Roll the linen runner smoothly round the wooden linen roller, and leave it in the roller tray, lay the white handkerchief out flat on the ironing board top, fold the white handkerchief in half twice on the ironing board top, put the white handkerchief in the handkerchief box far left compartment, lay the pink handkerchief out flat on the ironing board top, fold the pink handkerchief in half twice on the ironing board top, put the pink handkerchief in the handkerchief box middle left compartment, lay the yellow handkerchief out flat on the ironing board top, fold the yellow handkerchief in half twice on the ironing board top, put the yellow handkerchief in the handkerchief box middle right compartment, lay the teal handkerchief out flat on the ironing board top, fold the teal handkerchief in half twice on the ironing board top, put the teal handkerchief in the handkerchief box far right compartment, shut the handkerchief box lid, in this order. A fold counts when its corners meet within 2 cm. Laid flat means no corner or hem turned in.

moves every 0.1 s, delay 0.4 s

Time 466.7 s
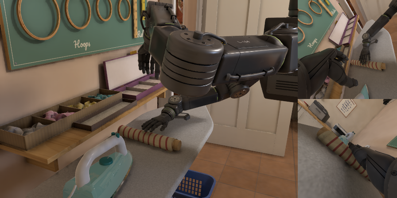C517 R506619495469585456452447430025t547587562i522620581m504629586r485622581l467603572e599573538 L502540454500600500526500403062t512498604i518423606m503424605r489424603l477424591e517516361

hold
R501501500
hold
hold
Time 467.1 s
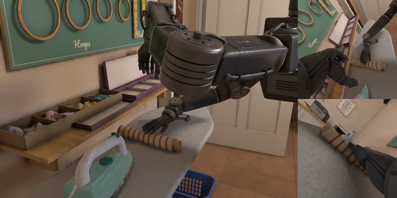C517 R507621496469584456452446430025t547587562i522620581m504629586r485622581l467603572e599574538 L502540455500600500526500403062t512498604i518423606m503424605r489424603l477424591e517516361

R501501500
R501502500
R501503500
R501504500
R500504499
R499503497
R497503495i500499502r500499501
R495502492
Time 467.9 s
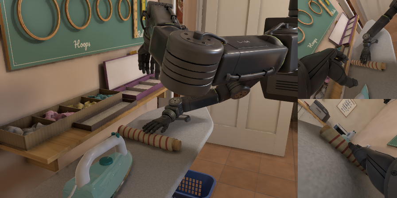C517 R507622497469585456452447430025t547587562i522621581m504629586r485622581l467603572e599574538 L502540455500600500526500403062t512498604i518423606m503424605r489424603l477424591e517516361

R493502489i500498503r500498502
R492502487
R491502486i500497503r500498503
R490502485i500497504
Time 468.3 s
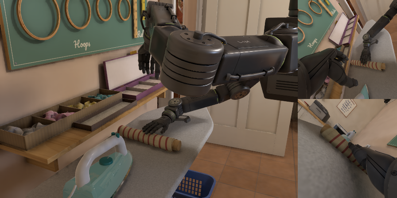C517 R506622496469584456452446431026t547587562i522622579m504629585r485623580l467603572e599575537 L502540455500600500526500403062t512498604i518423606m503424605r489424603l477424591e517516361

R490502485
R490502485r499498502l499499501
R491502486i499498502
R491503486i499499501l499498502
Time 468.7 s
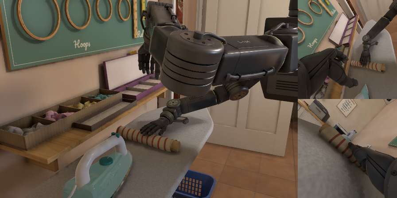C517 R504622492469584456452446431026t547587562i523621580m504629586r486622581l467604571e596575534 L502540454500600500526500403062t512498604i518423606m503424605r489424603l477424591e517516361

R492503487
R492503487i499499500r500501499
R492503488t499499502
R492502488t499499503i499499500
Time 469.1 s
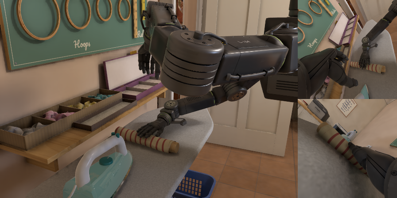C517 R501622488469584456453446431025t547587562i523621581m504629586r485621583l467604571e593575531 L502540454500600500526500403062t512498604i518423606m503424605r489424603l477424591e517516361

R492502488t499499504i499500498
R491502488i499501497l500500499
R491503487t498498504i499502496l500501499
R491503487t497498505i500503495
